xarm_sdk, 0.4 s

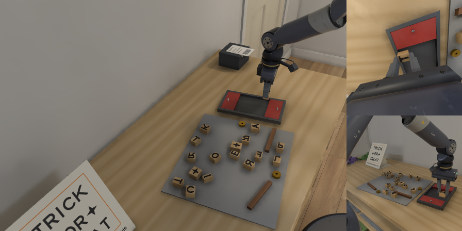R 591 -54 861, 0 0 -100, -35 94 0, 29. Camera 138 851 1553, 58 -52 -63, -71 -70 -7
arm.set_servo_cartesian([590.7, -54.3, 861.4, 180.0, 0.0, -159.5])
arm.set_gripper_position(222)

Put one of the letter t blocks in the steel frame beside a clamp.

arm.set_servo_cartesian([590.5, -54.7, 855.8, 180.0, -0.1, -159.2])
arm.set_gripper_position(158)
